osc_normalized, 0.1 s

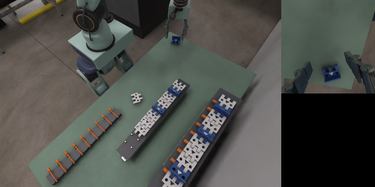R 260 327 118, 0 -1 -100, -89 -46 1, 76. Base. Camera 598 -273 708, -36 30 -88, 74 66 -8

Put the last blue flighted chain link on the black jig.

[-0.048, 0.119, -0.055, -0.001, 0.003, 0.009, -0.10, 0.000, 0.000, 0.000]
